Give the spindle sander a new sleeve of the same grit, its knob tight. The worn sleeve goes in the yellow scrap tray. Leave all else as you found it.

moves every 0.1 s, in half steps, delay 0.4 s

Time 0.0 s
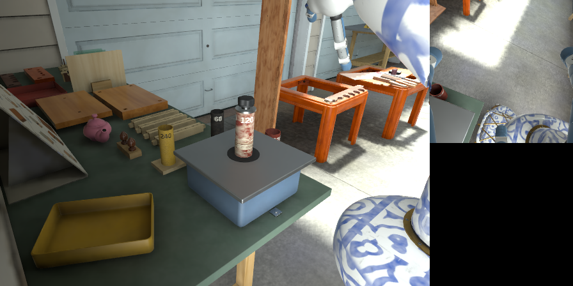C528 R564509397557558558563514424142t500418647i571541647m429541647e546506287

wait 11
R497498503498498504500
R488494508499498508500e513476506
R482490512498496514500e521464507
R476486515498494519500e529452513
R469480519496492524500e538440517
R465476524495492531500e548430526
R462474527493492536500e559424535
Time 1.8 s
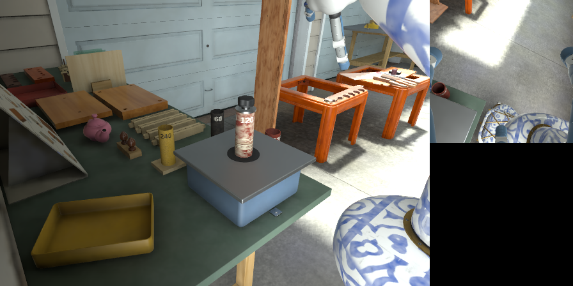C528 R563509397555560558563515424142t500418647i571541647m429541647e547504288

R459470528491490540500e568420544
R459466528488488541500e581420549
R467466525487480540500e598424550
R480476520488468532500e610436543
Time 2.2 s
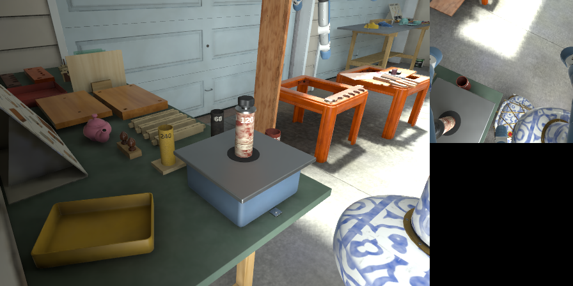C528 R556505402540571558563525427142t500418647i571541647m429541647e555491292

R487496514490462522500e606450537
R483516514492460514500e595460542
R477532518490460509500e578468555
R468546517487462505500e563476565
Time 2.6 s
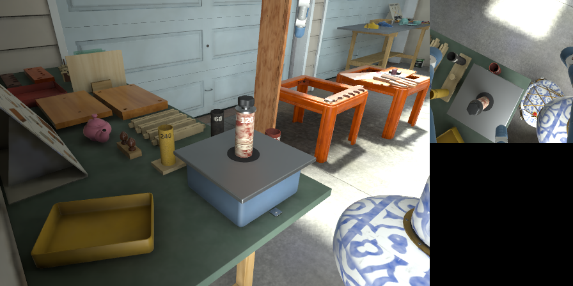C528 R547498407511583554561537430142t500418647i571541647m429541647e572474303

R461558513486462502500e548482570
R457566509489464500500e530486570
R454570506490468498500e516490566
R452570498491470496500e503494563
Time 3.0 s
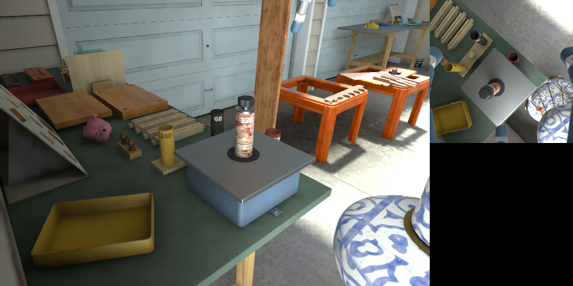C528 R542501410487587547575540447142t500418647i571541647m429541647e593464313

R455568493492472494500e493498554
R461562489492476494500e489500545
R470552489494482495500
R476542489497486497500
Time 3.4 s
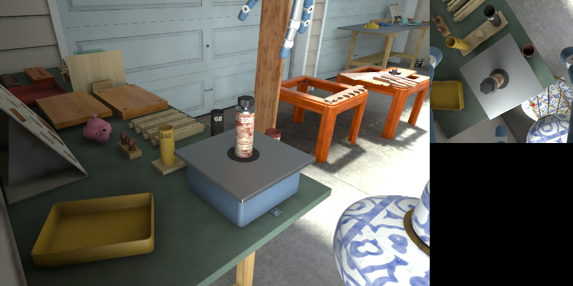C528 R532515412477591533587535465142t500418647i571541647m429541647e600461329

R484530493497490497500
R491516496498494499500
R496504498500496500500
hold
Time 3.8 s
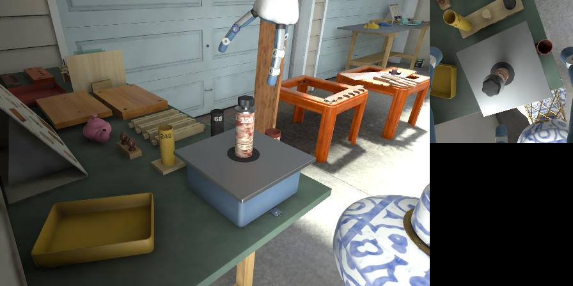C528 R524528410476594524593529479142t500418647i571541647m429541647e598461339

hold
R500500500
R499508493496490494500t500506500i495497500m505497500
R495514487491480485500t500512500i490494500m510494500
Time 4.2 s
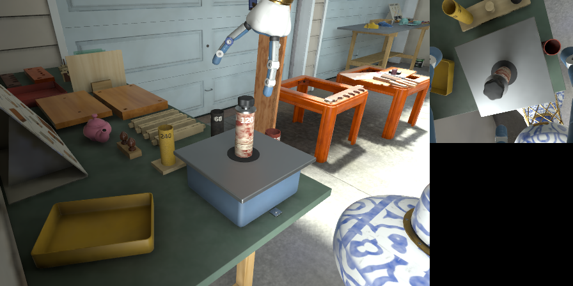C528 R521534409476595521595527485142t500418647i571541647m429541647e596461342

R493518486488476482500t500511500i490494500m510494500
R494520484488476482500t500509499i491495499m509495499
R495518482490476483500t500506500i491495500m509495500
R494520484490476483500t500505500i490495500m510495500
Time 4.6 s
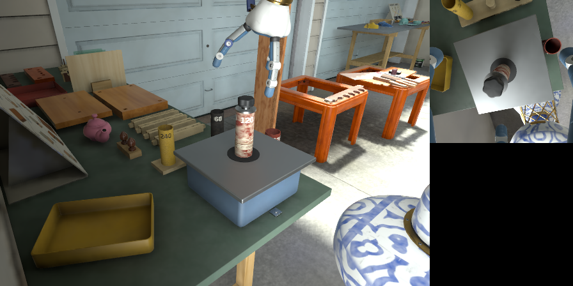C528 R521535407479596518597523490141t500422647i568539647m432539647e596461342

R494526484490476483500t500506500i490494500m510494500e470512528
R495532487492478483500t500507500i490494500m510494500
R496536489494486489500t500508500i490494500m510494500
R500536496496494494500t500508500i490494500m510494500
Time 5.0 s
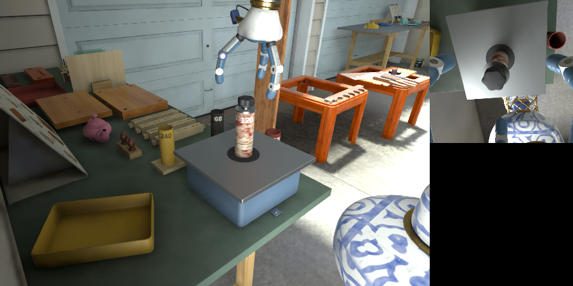C528 R520538404489599508599511504116t500433647i557533647m443533647e591463350

R501522498t500508500i490494500m510494500
Rt500508500i490494500m510494500
R500500500t500509500i496497500m504497500
Rt500510500i495497500m505497500
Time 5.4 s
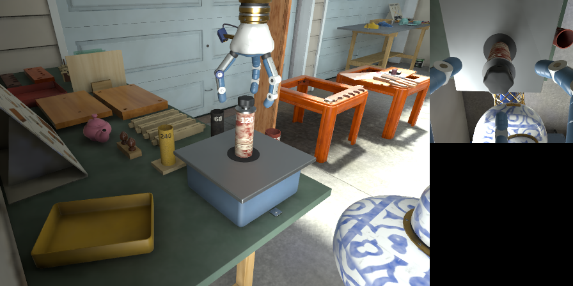C528 R519547401500600501598500519090t500442647i544525647m456525647e586465355

Rt500512500
Rt500503500i494497499m506497499
Rt500510497i484491495m516491495
Rt500504500i496498500m504498500
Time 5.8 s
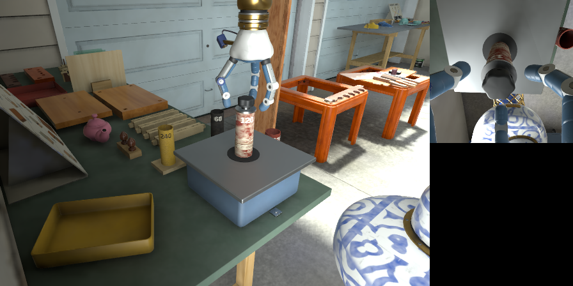C528 R519548401500600501598500520069t500451647i534520647m466520647e585466356

Rt500504500i497499501m503499501
Rt500503501i500500502m500500502
Rt500504501i497498501m503498501
Rt500504500i496498500m504498500
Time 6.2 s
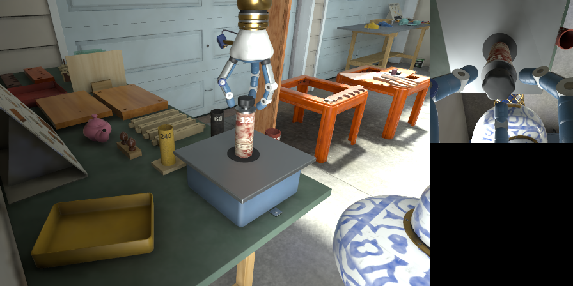C528 R519548401500600501598500520053t500460646i528516646m472516646e585466356

Rt500505500i496498500m504498500
Rt500505500i496497500m505497500
Rt500505500i496497500
Rt500499500i500499500m504497500
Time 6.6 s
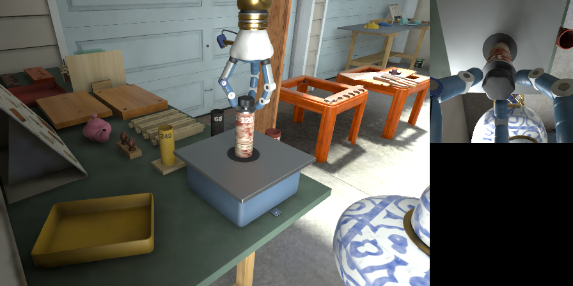C528 R519548401500600501598500519041t500467647i523513647m477513647e585466356

Rm505497500
Ri500500499
Rt500502499i497499499m501499499
Rt500509497i490494496m508495495
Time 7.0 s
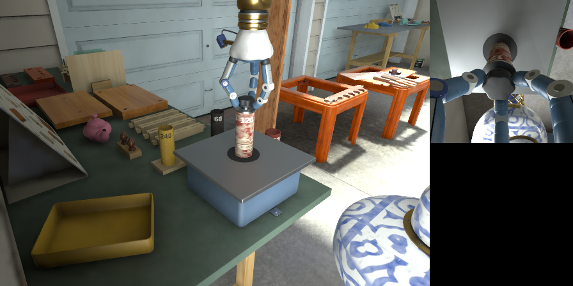C528 R519548401500600501598500520033t500471647i520512647m482511647e585466356

Rt500514495i484491492m515492491
R500500500500496500500t500516494i481489490m519489489
R497498501500484500500t500518493i478487488m521488487
R497498501500470500500t500518493
R495498502500454500500i479485487m522488486
R493498501500436500500t500520492i479482486m526488484
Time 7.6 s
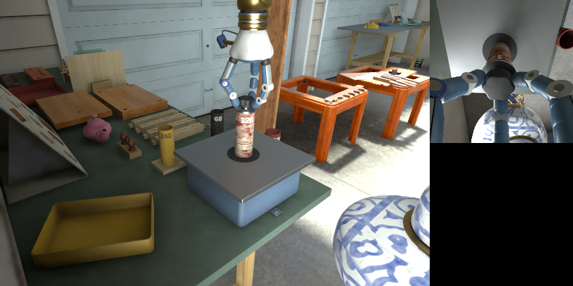C528 R519549401500600501598500520030t500471646i519511646m484509646e585466356

R494498499499418502500t500522490i479478483m531487480
R494498499499404502500t500524489i479474481m536488476
R494496499502396501500i480473481
R495496498502396501500m534489478
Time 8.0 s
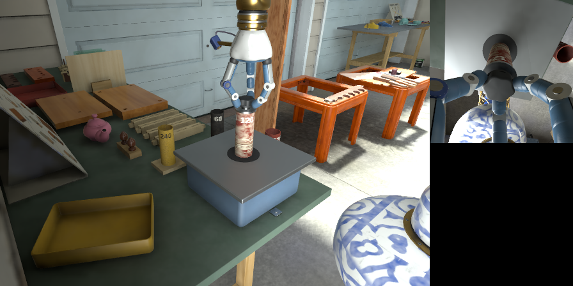C528 R518549401500600500589499545029t500473646i514515645m481506646e585466357

R495496496500396500500m534486476
R495496496500396500500i476474479
R495494496499396502500e510502513
R496494494497398501500i475474479m532486477
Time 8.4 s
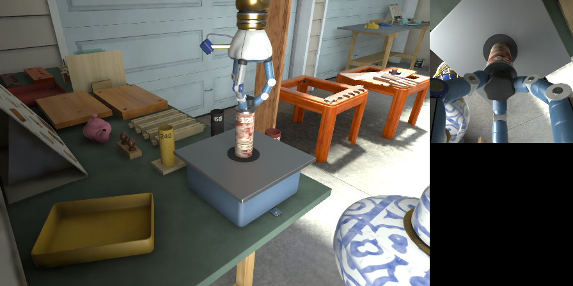C528 R518549401500600500547500588028t500474646i514515646m483508646e585466359

R497494492498398499500
R499494493500398500500
R501494492500398500500
R501494492500398500500t499523489i476473479
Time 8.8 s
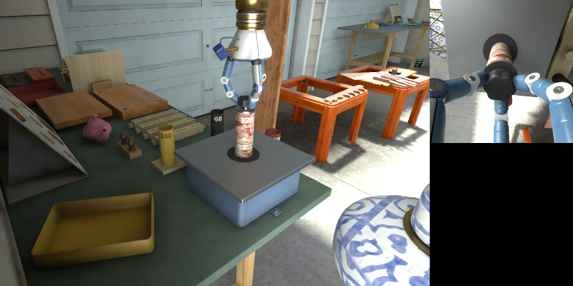C528 R518548400499600500463500593028t500474646i516514646m484509646e587467361

R503494493498398499500
R505494494499398497500
R505494494501398498500e512504518
R507494494500398500500
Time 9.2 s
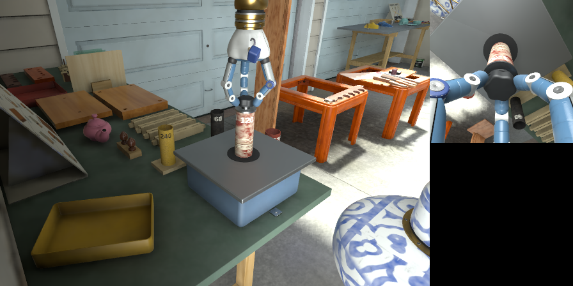C528 R519548400499600500409499542028t500474646i517514646m484510646e588467363

R508494497498398499500
R508494497501398498500t499522489i475472478
R509494500501398498500
R511494500501398498500t499522489m532486478
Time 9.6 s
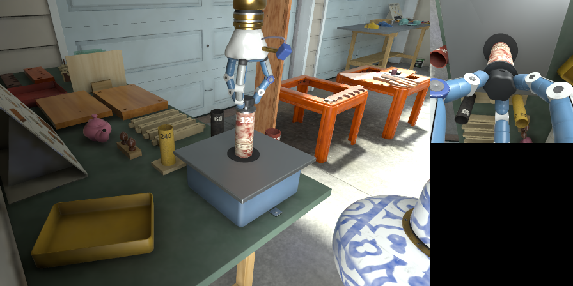C528 R519548401500600500406499467028t500474646i517514646m485510646e589468366

R510494502500398500500
R509494504500400500500e518514532
R508494506501400498500
R506494507503402499500
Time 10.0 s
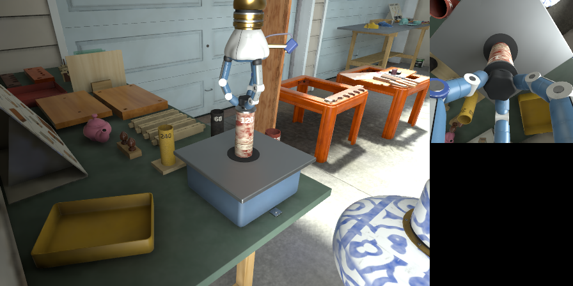C528 R518548401500600499455500411028t500474646i517514646m485510646e592469370

R505494509502414501500
R505494509500432500500
R502494510502462501500
R502494510502488501500
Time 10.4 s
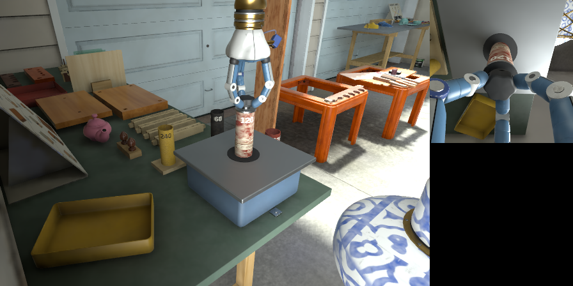C528 R518548401501600500529499404028t500474646i518514646m486510646e595472377

hold
hold
R502496510502502501500t499516493i480479485m522489486
R502496510502506501500t500505498i494493497m507497497
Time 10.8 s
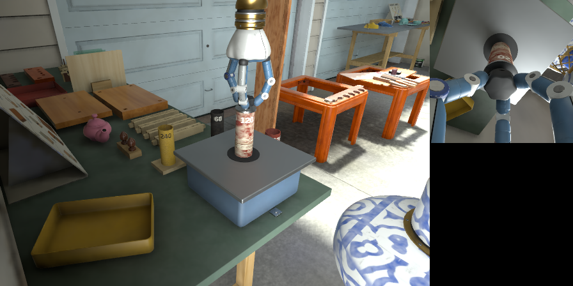C528 R518548401501600500564499423028t500474645i518513646m486511646e597475381

R502496510502520501500t500499500i501500500m499500500
R500498509500538500500t500498500i501500500m499500500
R501500507500568500500t500498500i502500500m500499499
R500500504502594501500t500497500i502500500m500498499
R499500502503606499500t500498500i502501500m499496499
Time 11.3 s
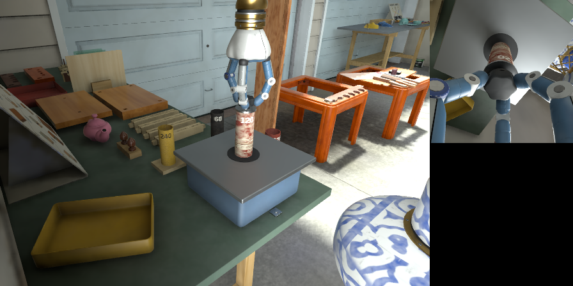C528 R518548401501600500563499422029t500474646i519514646m486511646e597475381

R501500503500610500500t500501500
R501500503500610500500t500503500m499495499
R502498501500610500500t500503500
R501498503500608500500m501495498e491492481
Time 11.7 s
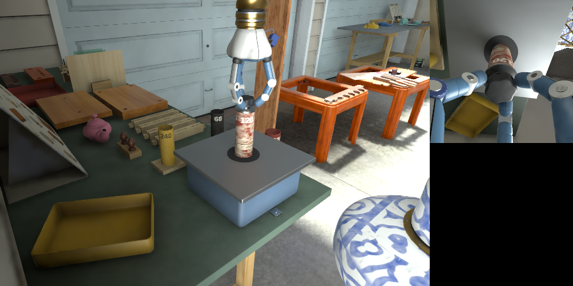C528 R519548401500600500521500402035t500471646i521515647m483516647e595472376

R502500501500608500500
R502500501500608500500
R502498501500608500500m503495499
R502498501500610500500
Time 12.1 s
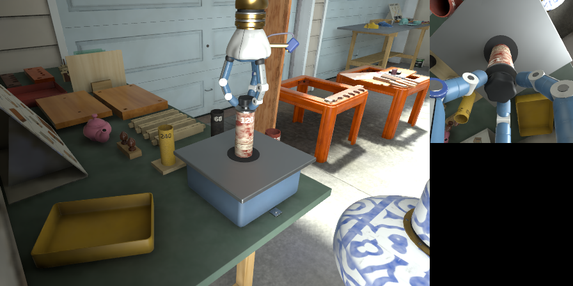C528 R519548401500600499442500418036t500473646i522516647m481514647e591469369

R503500499500608500500
R503500499500606500500
R501500498498606499500m503494498
R501500498498608499500
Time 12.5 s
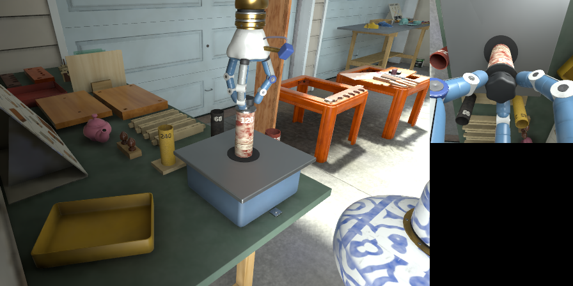C528 R519548400500600499401499487036t500473646i522516647m481514646e589467365

R501500498500608500500
R502498496500608500500m504494498
R502498496500608500500t500501499
R501500498500608500500e497500497
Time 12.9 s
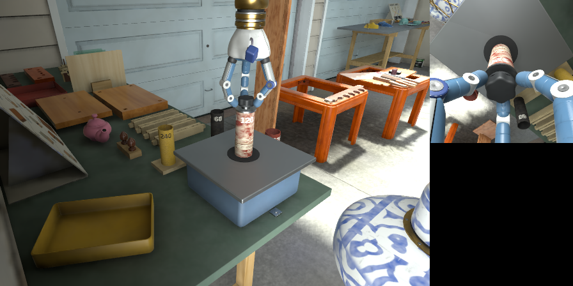C528 R519548399499600500422500563036t500473646i522516647m481514646e587467362

R499500497500608500500m504493498
R499498497500606500500t500502500
R497498497500608500500
R497500497500608500500
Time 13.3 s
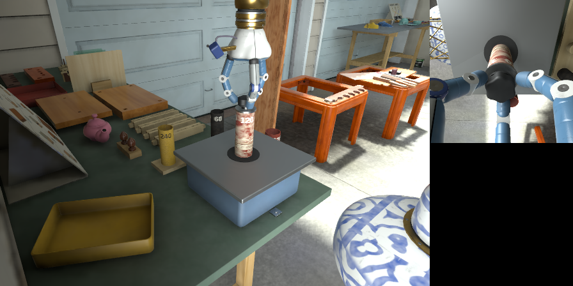C528 R518548400499600500494500600035t500473646i522516647m482514646e586466359

R498500499500604500500
R498500499500590500500m505493497
R498500499500570500500
R498500499500540500500t500502499m505492497
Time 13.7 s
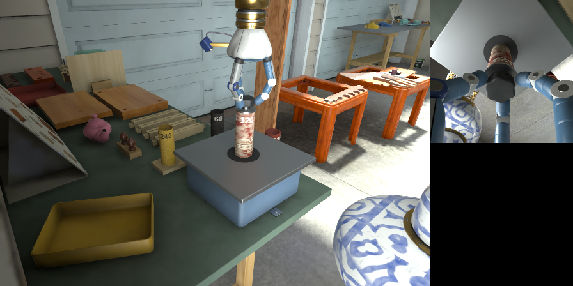C528 R517548400500600501568500573035t500473646i522516647m481514647e585466358

R497498501500514500500
Rm505492497
hold
R498500499t500498501i498496500m501494499
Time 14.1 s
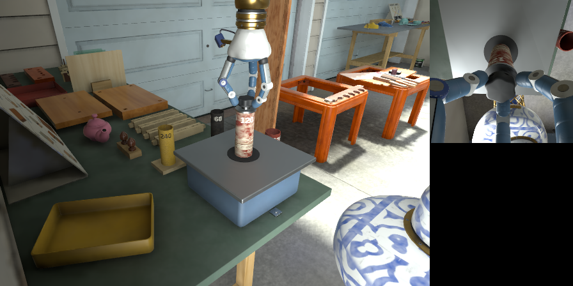C528 R518548401500600500599500514035t500473646i522516647m482514646e584466357

R498500499502496501500i496495500m500497500
Rt500498501m499498500
R496500500500494500500i495496500
R496500500500490500500t500505498i493495496m507494496
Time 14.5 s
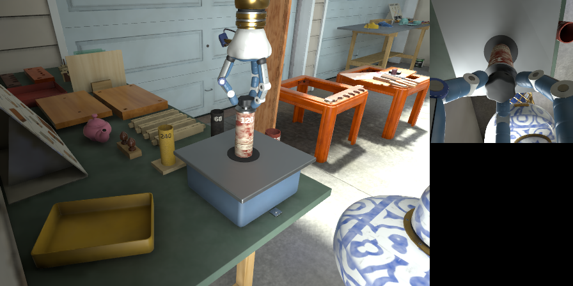C528 R518548401500600500600500507035t500474645i522516647m481514647e584466357

R498500499500472500500t500512496i486490492m515489492
R498500499500450500500t500516494i480487488m522485488
R496498498500424500500m521487488
R496498498500402500500m521487489
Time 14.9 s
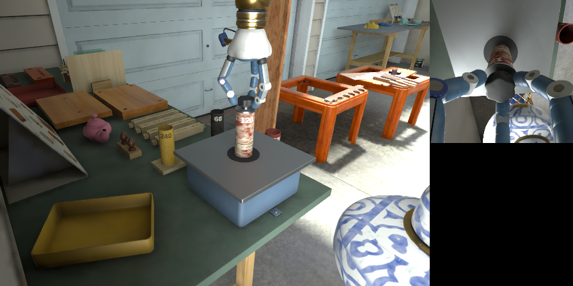C528 R518548401500600501600500509035t500472646i520513647m480514647e584466356

R496496498500392500500
R499496497500390500500e510502513
R499496497500392500500
R499496497498390499500
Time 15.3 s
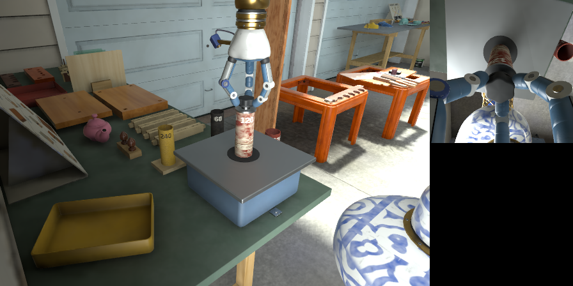C528 R517548401500600501590500543030t500475646i518513646m481512646e584466357

R499496497500390500500
R500496496500392500500
R500496496500392500500
R502496496498392499500
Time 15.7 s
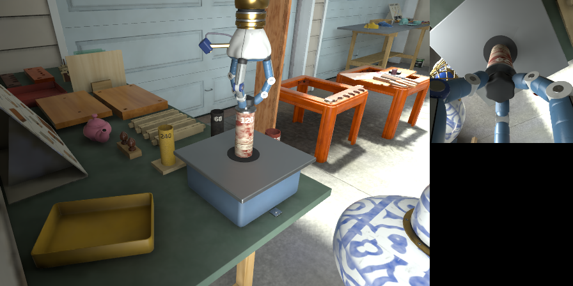C528 R517548400499600501533500595030t500475646i518513646m482512646e586466359

R502496496500392500500
R501496498500392500500i482486489m521487488
R503496499500392500500e511504516
R503496499500392500500
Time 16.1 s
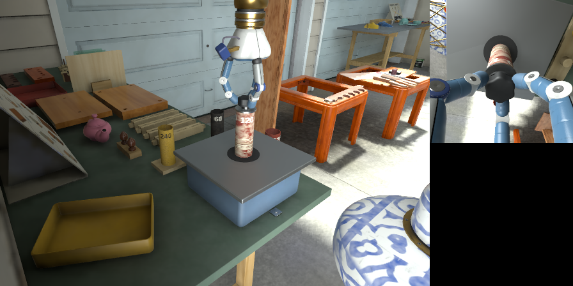C528 R518548400499600500463499593030t500475646i518513646m481513647e587467361

R503496499500392500500
R503496499500394500500
R502496501500394500500
R502496501500392500500e511506525
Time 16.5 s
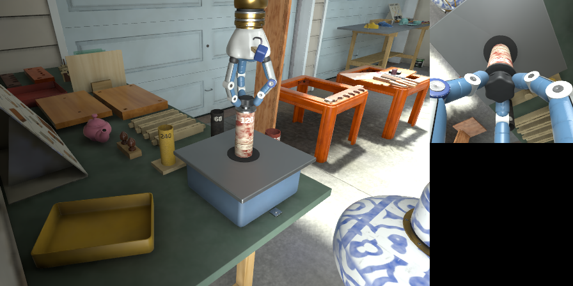C528 R519548400499600500404500528030t500475646i518512646m482513647e588467363

R502496501500392500500
R502496501500394500500
R502496501500394500500
R501496503500394500500
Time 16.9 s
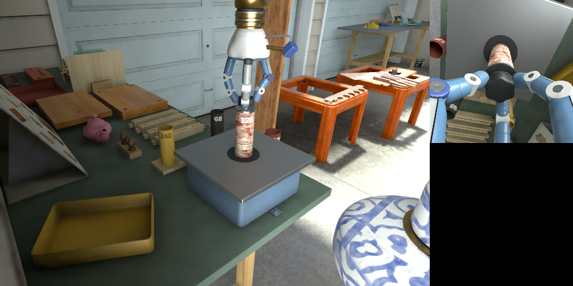C528 R519548400500600499413499450030t500475646i518512646m482513647e590468366

R501496503500394500500e515516535
R501496503500396500500
R498496504500410500500
R499496502502430501500
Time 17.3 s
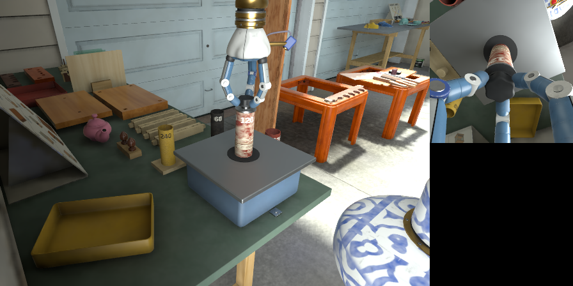C528 R519548401501600499477499403030t500474646i518512647m482513646e593470371

R499496502502460501500
hold
hold
Rt500511496i486490493m515490492
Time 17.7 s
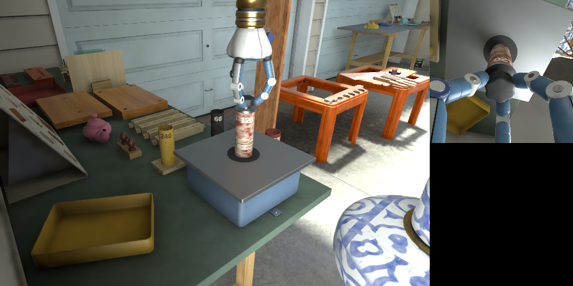C528 R519548401501600500549499413030t500475646i518512647m482513647e596473379

R497498503500506500500t500504499i495497498m505496498
R497498503500520500500t500499500i501500500m499500500
R499500502499538502500t500498500i501500500m499500500
R499500502500568500500t500497500i501500500m498499500
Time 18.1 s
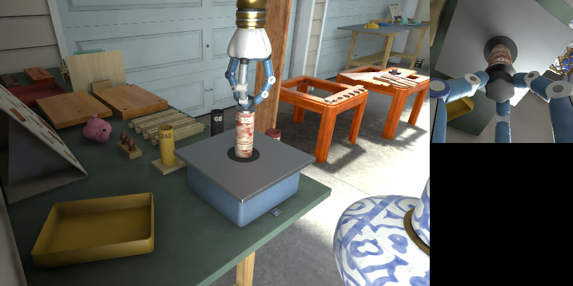C528 R519548401501600501564500423030t500475646i518512647m482513646e597474380

R497502501500596500500t500497500i501501500m498499500
R497502501500608500500i502502499m498499499
R500500500500608500500t500501500
R500498500500610500500i500501499
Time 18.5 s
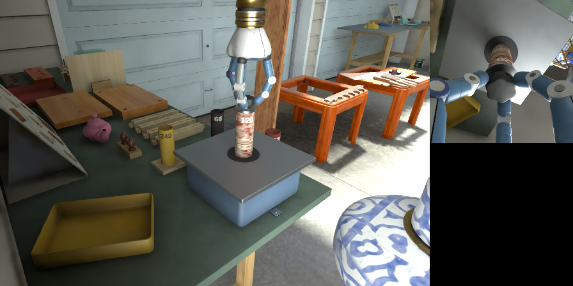C528 R519548402501600500553500415034t500474646i520513647m481516647e596473379

R498498499500608500500i501500500m498500500e490492478
R500500500500608500500m499500500
R502500501500608500500t500499500i502501500m497500500
R501500498500608500500i502501500
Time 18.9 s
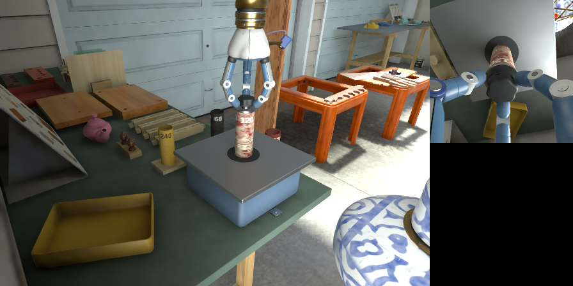C528 R519548402501600500479500402038t500471646i522514647m479515646e593470372

R500498500500608500500i502500500
R500498500500608500500
R500500500500606500500
R500500500500606500500
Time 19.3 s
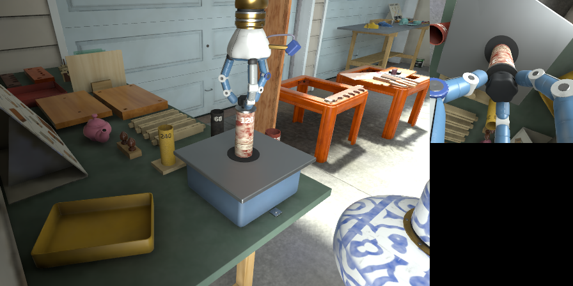C528 R520548401500600499414500449039t500472646i523515646m477515646e590468367

R500500500500608500500
R500498500500608500500
R501498498500608500500
R502500501500608500500e498500495
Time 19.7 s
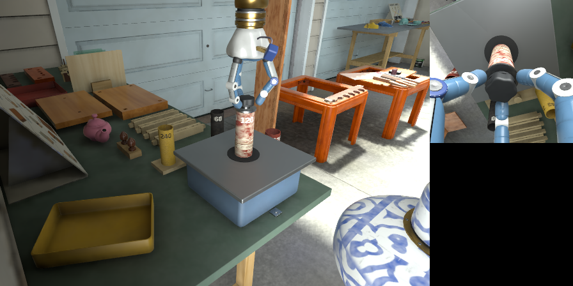C528 R519548399500600499404500527041t500472646i525515647m475515646e588467363

R500500500500608500500
R500500500500608500500
R500500500500608500500
R500500500500608500500
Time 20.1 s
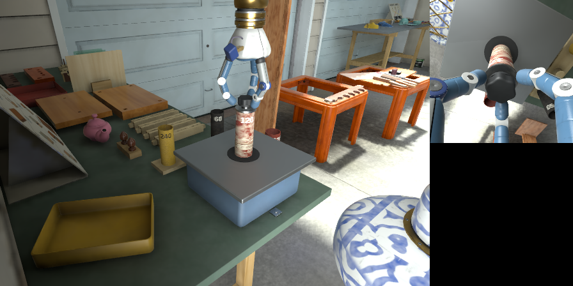C528 R518548399499600500454500589041t500472646i525514647m475515646e586466360

R500500500500608500500
R500500500502606501500
R502498501502608501500
R502498501500608500500
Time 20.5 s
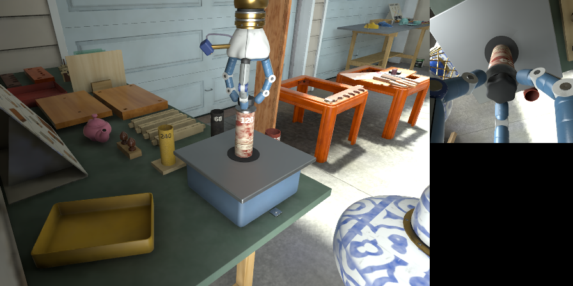C528 R517548400500600500533500594041t500472646i525514647m475515646e585466359

R500500500500606500500
R500500500500590500500
R501500498500568500500
R500500500500540500500
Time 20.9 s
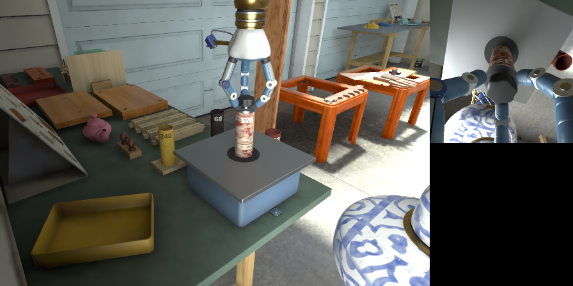C528 R517548401500600501592500540041t500472646i525514647m475515646e584466357

hold
hold
hold
Rt500504500i496498500m503497500
